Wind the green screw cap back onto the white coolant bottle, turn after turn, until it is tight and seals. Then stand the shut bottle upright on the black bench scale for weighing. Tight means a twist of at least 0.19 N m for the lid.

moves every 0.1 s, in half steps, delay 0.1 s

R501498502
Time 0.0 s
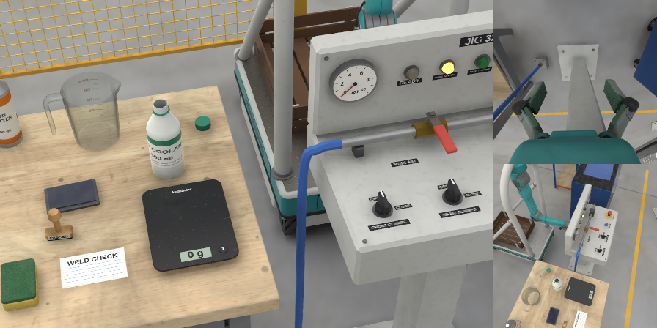C545 R590880628500600500598500521096

R491492504498502501500
R473480508494506500500
R454466513489510500500
R435454516485512501500
R425446516484516502500
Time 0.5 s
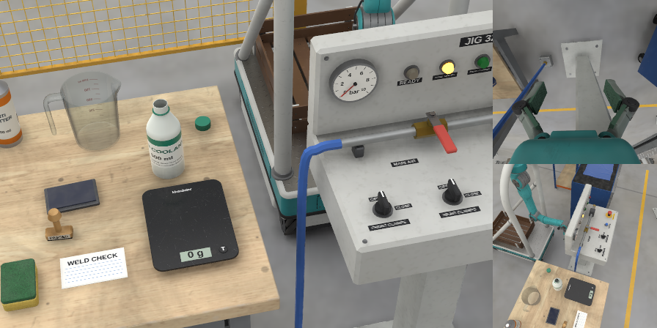C545 R582875630500600494599501516096

R419444513484518504500
R418442509485518506500
R417440508485518506500
R418438503487520505500
R418438499487520505500
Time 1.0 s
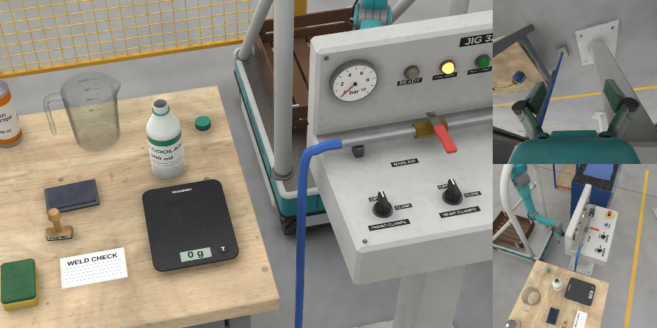C545 R558857632494598479600505497096

R419438494485520506500
R420438492487518505500
R420436487487518505500
R420436485488520507500
R420436485488520507500
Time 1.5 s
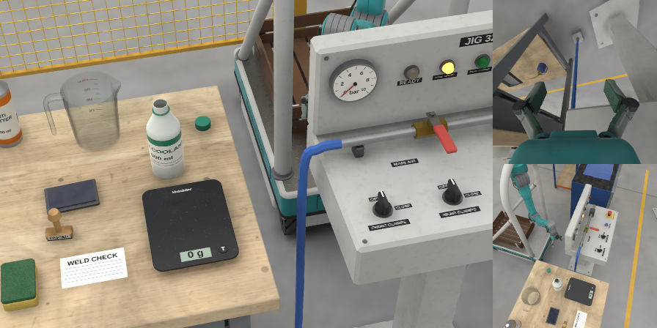C545 R538842630487594469598507480096

R421436483487518505500
R420436481487518505500
R420438481488518507500
R421440483488518507500
R421440483487518505500
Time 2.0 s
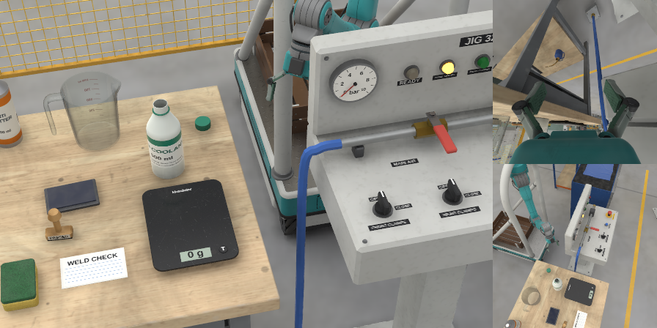C545 R514824624476588460592507461096

R418442482487518505500
R416444480487518505500
R416446480485518506500
R416448480485518506500
R416454480486518503500
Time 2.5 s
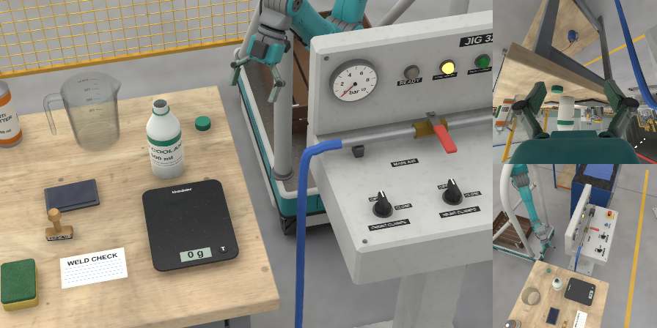C545 R490809618465582454583505445096

R416458482486518503500
R428466484488514502500
R446474488490510502500
R468484495494506502500
R489494500
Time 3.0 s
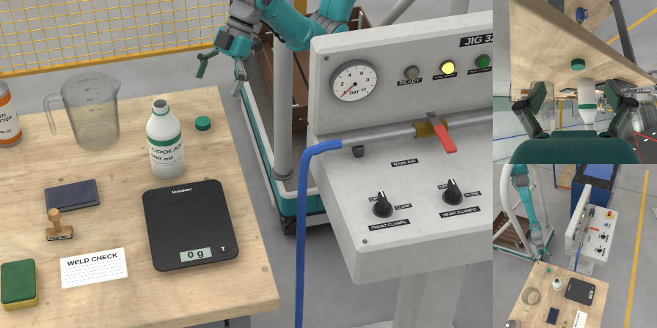C545 R473801614459577451576500436096

hold
hold
R501496502498500501500
hold
hold
hold
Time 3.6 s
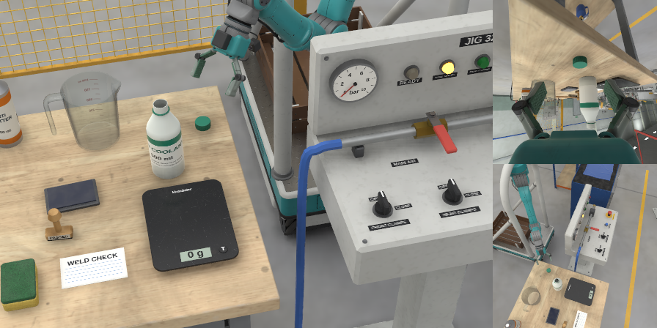C545 R472801614458577451576500435096

hold
hold
R503496503
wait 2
R500498500500500500460
R496506491500500500460
R492518478500498500460
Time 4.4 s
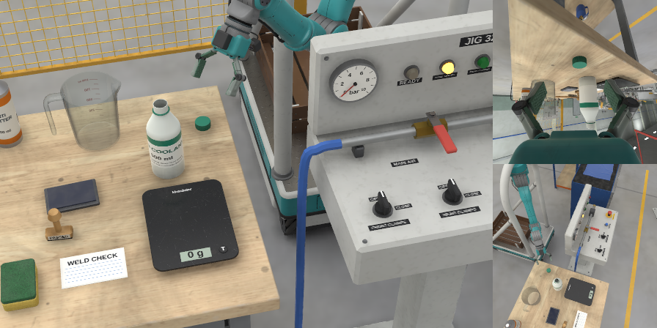C545 R472802613458577451576500435096

R487532466
R484540463
R484544468498498501469
R486542475
R491532486
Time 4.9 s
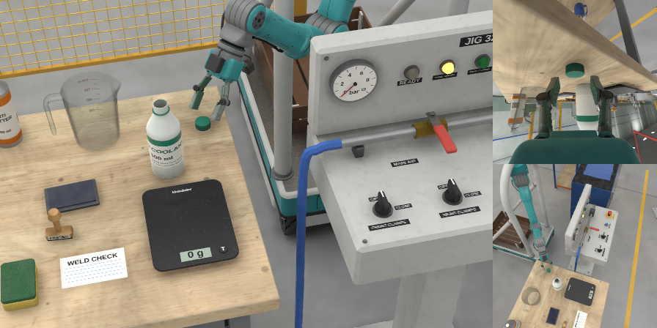C545 R468812604459577450577500436054

R493518494
R497508499
hold
hold
hold
hold
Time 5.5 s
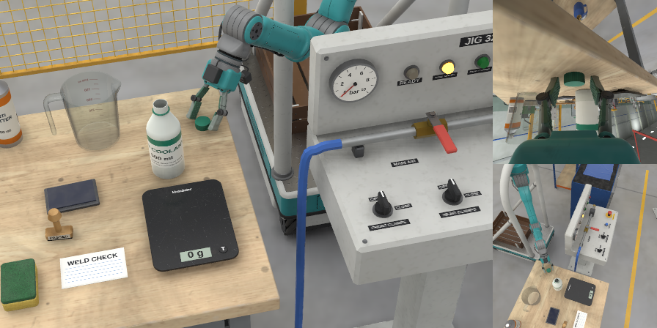C545 R467816602459577450577500437054

R501496502500500500460
R501496502500500500460
R501498502500500500460
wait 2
R501496502500500500460
R501496502500500500490
R501498502500500500490
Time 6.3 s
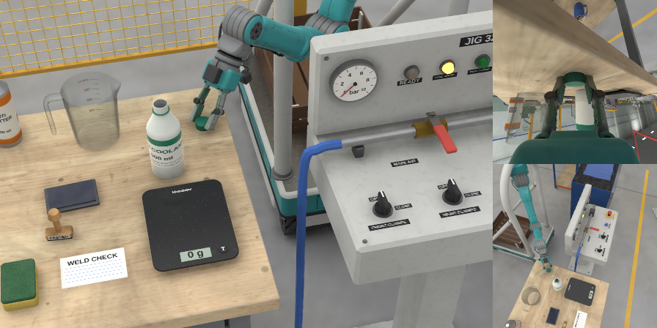C545 R467816602459577450577500436035

R501486502500500500490
R500464500500498500500
R497440497500492500500
R493418492500484500500
R490406485500474500500
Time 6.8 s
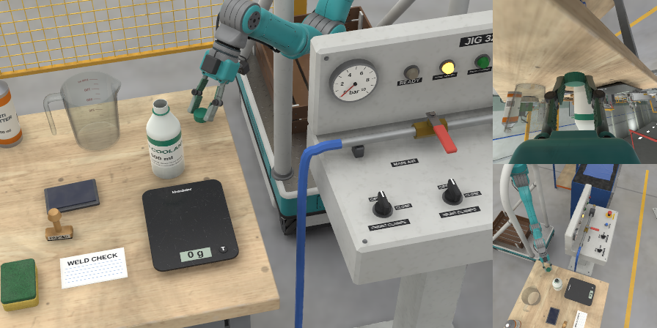C545 R466804601462577448581500442035

R489406481500468500500
R487414477500466500500
R486424475500464500500
R486434475499464498500
R485440476499464498500
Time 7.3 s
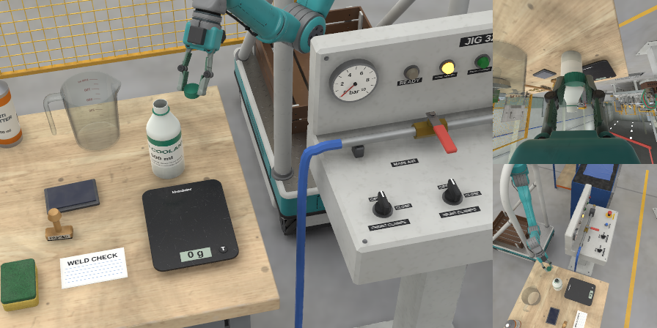C545 R463782594481577439596500471035

R484446474498464501500
R486452473498464501500
R486456473500464500500
R486458473500464500500
R483462472498464501500
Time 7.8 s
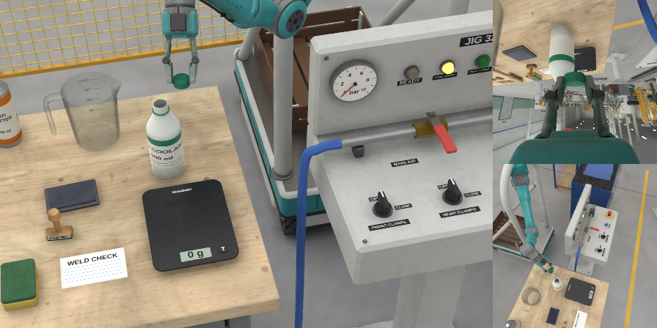C545 R459771586502577436600500502035

R483466472498464501500
R485468471500466500500
R484472470500466500500
R484476470498464501500
R484482470498466501500
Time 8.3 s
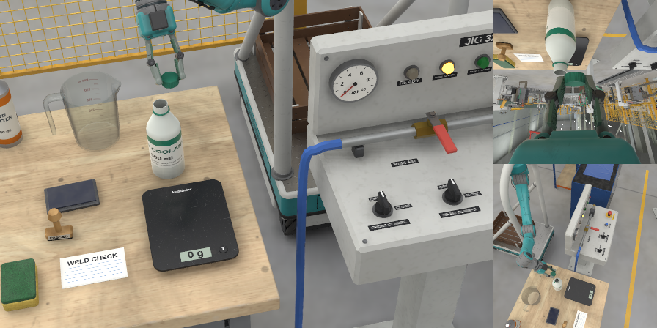C545 R454763577524577441593499537035

R484488470498468501500
R483494472498470501500
R487500477501476502500
R492508484501486502500
R497510493501494502500
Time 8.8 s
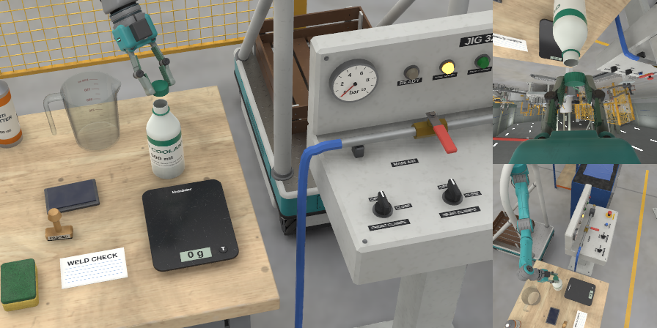C545 R450762569540576449579499561035

hold
hold
hold
hold
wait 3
R500504504492500496500
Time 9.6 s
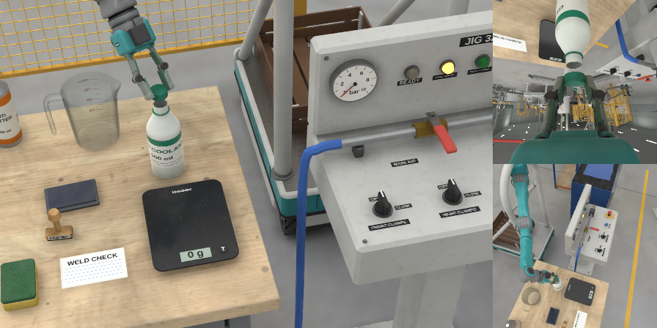C545 R449764568540577450578499562035

R496512508486500490500
R497516510484500487500
R497512510482500487500
R500512504485500489500
R501508504488500492500
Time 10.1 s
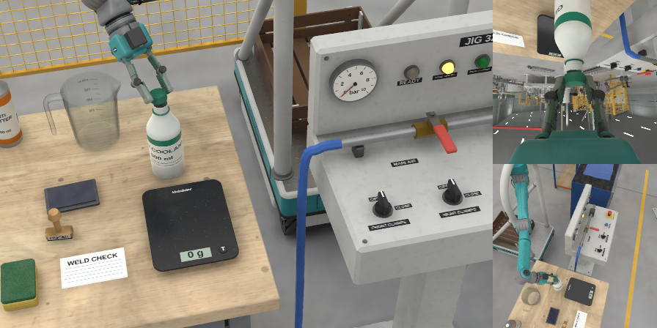C545 R448767570546567442578500562035

R504502500
R506500498
R507496497503498503500
R506496498508500505500
R504496499514500510500
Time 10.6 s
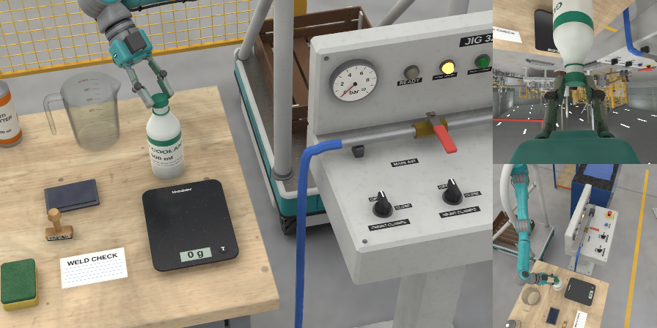C545 R449769569548564440578500563035

R504500500516500515500
R504502500516500515500
R503504503512500510500
R501502504507500506500
R501506504
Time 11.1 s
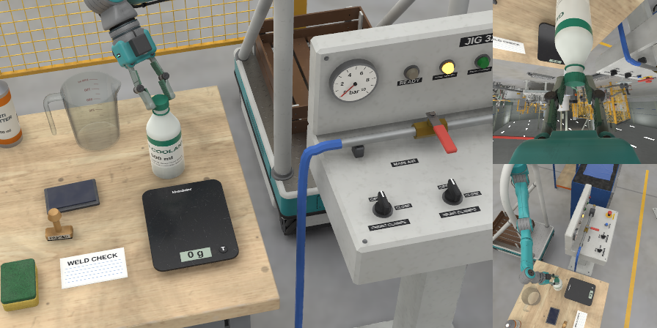C545 R449770568541575449578500563035

hold
hold
hold
R501500504
R501502504
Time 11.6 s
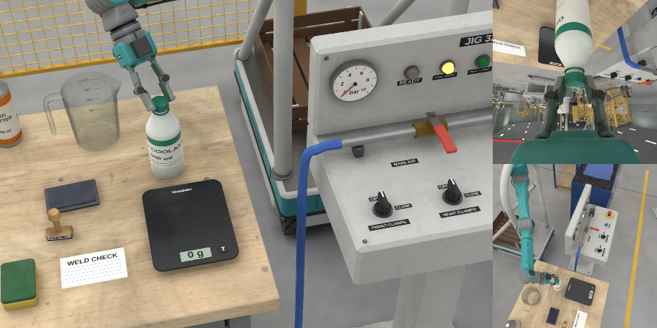C545 R449771568540576450578500563035

R501506504500504500500
R503506503500508500500
R503508503500518500500
R503508503500530500500
R503506503500536500500
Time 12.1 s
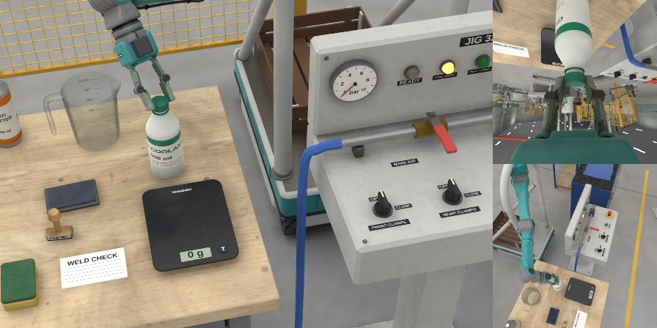C545 R449771568535576446584500554035

R503504501502536499500
R504504500502536499500
R505504502500538500500
R505504502500538500500
R503504503500538500500
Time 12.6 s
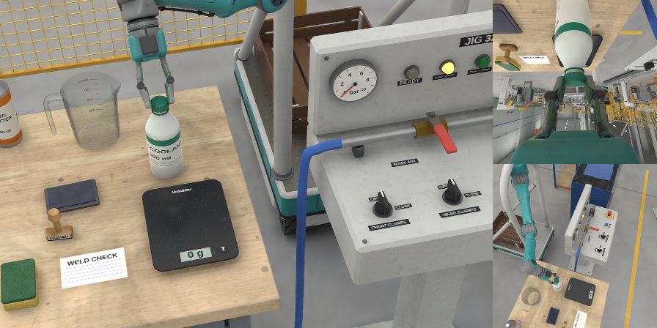C545 R449771568516576438597500525035

R503506503500538500500
R504506500502538499500
R504506500502538499500
R505506502500538500500
R505506502500538500500
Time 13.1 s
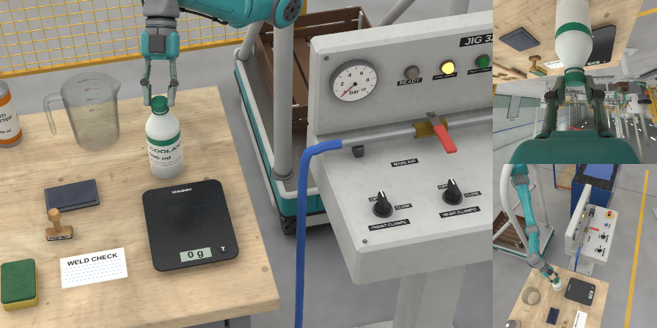C545 R449771569493576436599500489035

R503506501501538497500
R503506501501538497500
R504506500502538499500
R504506500502538499500
R503506501501538497500
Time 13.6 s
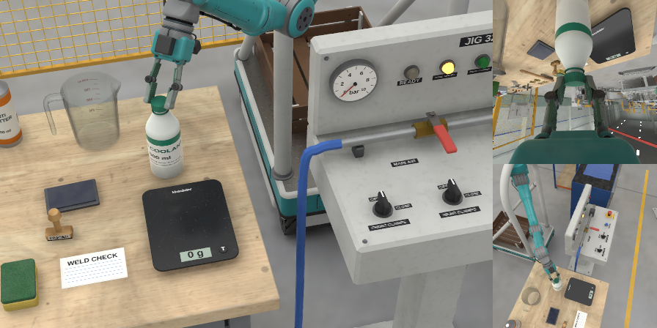C545 R449771569471576442589500455035

R503508501501540497500
R504508500502540499500
R504508500502538499500
R503508501499538498500
R503506501499538498500
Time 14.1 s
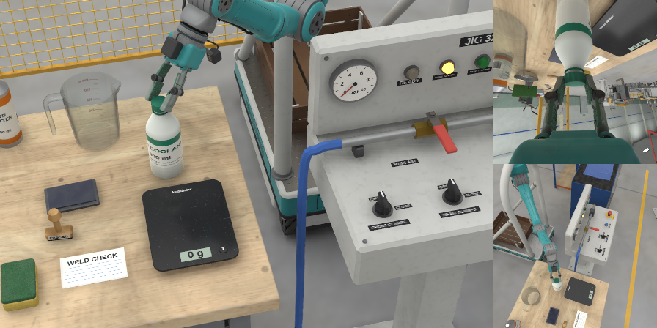C545 R450772568450576458565500424035

R504508500501538497500
R503508501501538497500
R503508501501538497500
R504508500499538498500
R504508500499538498500
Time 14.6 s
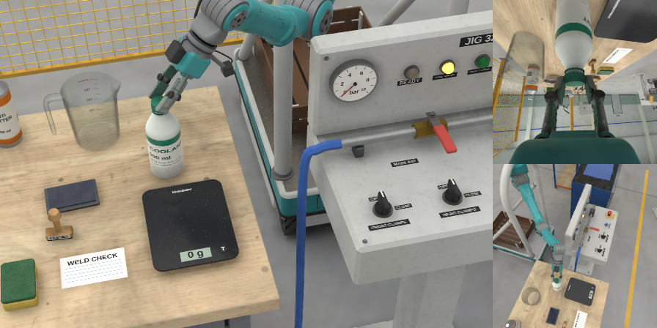C545 R450772568439576478534500406035

R504508500501538497500
R503508501499538498500
R503508501499538498500
R503508501499538498500
R503508501499538498500
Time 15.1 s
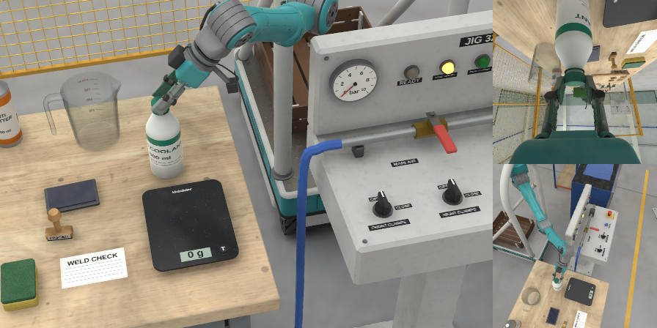C545 R450772568435576499502500400035

R503508501499538498500
R503510501499538498500
R503510501499538498500
R504510500499530498500
hold
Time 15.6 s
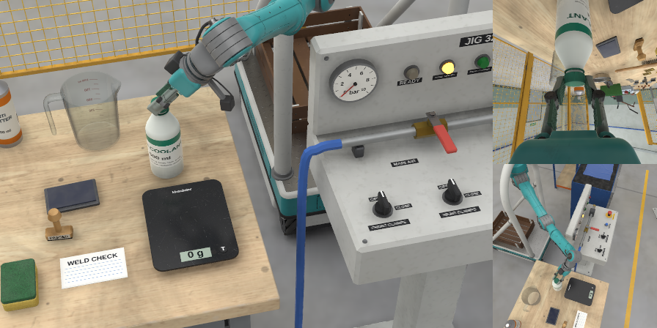C545 R450772568439576522466500406035

R503510503
hold
hold
R501496502500500500515
hold
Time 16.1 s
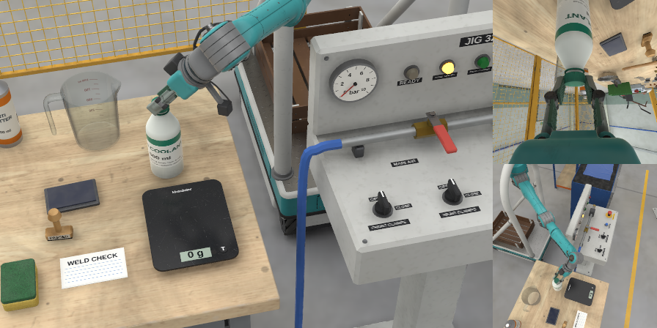C545 R450772568440576526461500408035

R501498504
hold
hold
hold
hold
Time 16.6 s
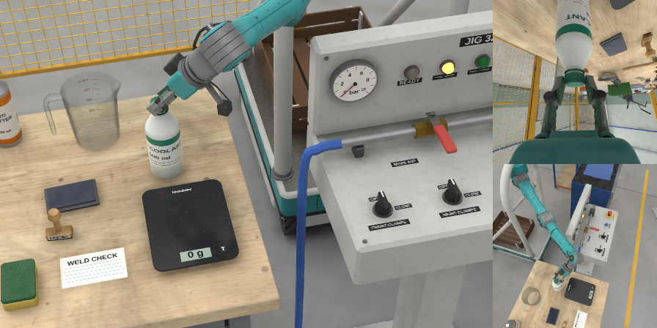C545 R450772568440576526461501408043

hold
R501496502499492498500
R501496504499478496500
R502498506497470499500
R503500503498464501500
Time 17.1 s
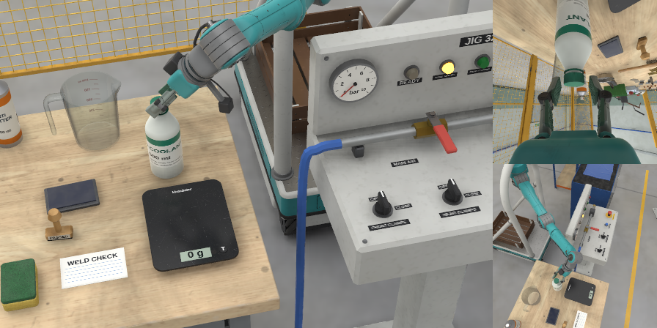C545 R450772567440577521468500405050

R503494503501448502500
R500490504501432502500
R498492505500422500500
R498494505500414500500
R500496504500406500500
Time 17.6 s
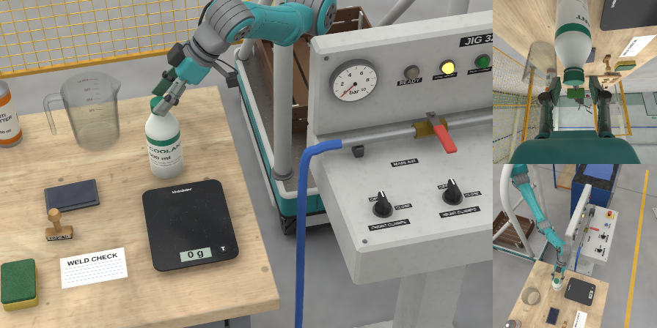C545 R450771568438577486522500403050

R500498504500404500500
R499498503498404501500
R499496503497402499500
R499496503499402498500
R497496503499402498500
